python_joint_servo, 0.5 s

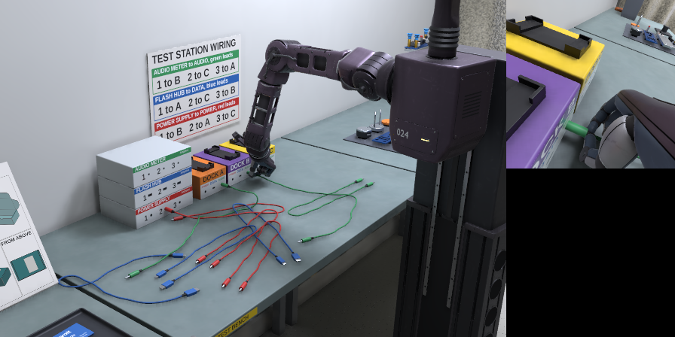R joints -26 96 -56 86 69 -40 -160, 61 -632 864, 15 -36 -92, -98 -14 -11, 0, tips 13 32 89, 16 45 92, 6 38 53, -9 36 47, -19 35 43. Torso joints 771. Base. Camera 1276 821 1642, -59 -71 -37, -77 64 1
arm.servo_j([-0.453, 1.680, -0.970, 1.505, 1.211, -0.701, -2.798])
arm.gripper.move(0.000)
arm.move_thumb(0.013, 0.032, 0.089)
arm.move_index(0.016, 0.045, 0.092)
arm.move_middle(0.006, 0.038, 0.053)
arm.move_ring(-0.009, 0.036, 0.047)
arm.move_little(-0.019, 0.035, 0.043)
torso.move(0.771)
base.move(0.000, 0.000, 0.000)

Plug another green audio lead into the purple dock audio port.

arm.servo_j([-0.457, 1.692, -0.978, 1.533, 1.187, -0.697, -2.761])
arm.move_thumb(0.015, 0.040, 0.086)
arm.move_index(0.018, 0.036, 0.087)
arm.move_ring(-0.009, 0.037, 0.047)
